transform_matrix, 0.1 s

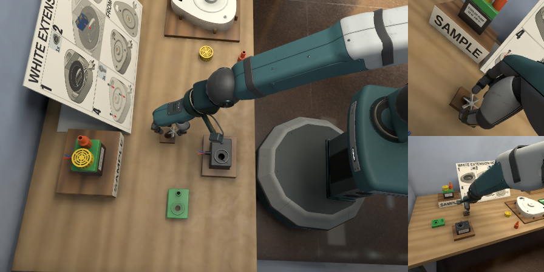R 667 121 35, 0 7 -100, 100 7 0, 20, tips 15 23 124, 15 72 125, 6 44 74. Camera 604 366 769, -3 -32 -95, -99 -11 7
matrix: -0.072 0.997 -0.003 0.667 0.995 0.072 0.071 0.121 0.071 0.003 -0.997 0.035; gripper: 0.020; thumb: 0.015 0.023 0.124; index: 0.015 0.072 0.125; middle: 0.006 0.044 0.074

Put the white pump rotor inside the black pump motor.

matrix: -0.072 0.997 -0.002 0.672 0.995 0.072 0.071 0.122 0.071 0.003 -0.997 0.037; gripper: 0.015; thumb: 0.015 0.025 0.124; index: 0.015 0.069 0.125
